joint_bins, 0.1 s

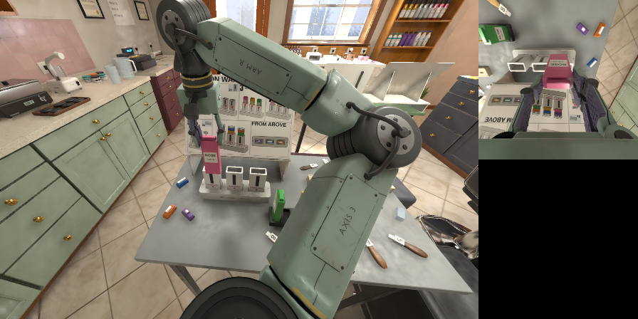R joints 48 115 -57 105 -62 110 -106, 621 83 293, 12 -2 -99, 9 100 -1, 49. Torso joints 619. Base. Camera 241 0 538, 76 0 -65, 0 -100 0

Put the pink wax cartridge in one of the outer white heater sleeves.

122 128 123 120 124 127 124 85 128 128 128 128
